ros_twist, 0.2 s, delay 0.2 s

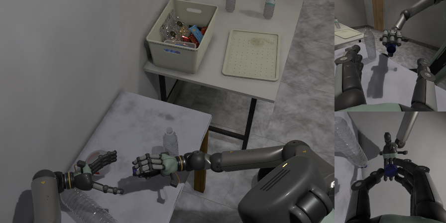R 559 200 198, 13 98 18, -3 -17 98, 27, tips 0 -22 145, 23 17 146, 0 23 147, -23 17 146. L 574 278 210, -14 -98 -17, -99 14 0, 126, tips 0 75 145, 23 -74 146, 0 -74 147, -23 -74 146. Camera -94 285 1296, 61 -20 -77, -38 -92 -6

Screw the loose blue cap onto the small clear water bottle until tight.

right_twist: {linear: {x: 0.006, y: -0.004, z: 0.041}, angular: {x: -0.33, y: -0.55, z: -0.08}}
right_gripper: {position: 0.010}
right_thumb: {thumb_x: 0.000, thumb_y: 0.015, thumb_z: -0.007}
right_index: {index_x: 0.000, index_y: -0.011, index_z: -0.003}
right_middle: {middle_x: 0.000, middle_y: -0.008, middle_z: -0.003}
right_ring: {ring_x: 0.000, ring_y: -0.007, ring_z: -0.003}
left_twist: {linear: {x: 0.000, y: 0.000, z: 0.000}, angular: {x: 0.00, y: 0.00, z: 0.00}}
left_gripper: {position: 0.112}
left_thumb: {thumb_x: 0.000, thumb_y: -0.018, thumb_z: 0.002}
left_index: {index_x: 0.000, index_y: 0.010, index_z: 0.001}
left_middle: {middle_x: 0.000, middle_y: 0.016, middle_z: 0.000}
left_ring: {ring_x: 0.000, ring_y: 0.022, ring_z: 0.002}
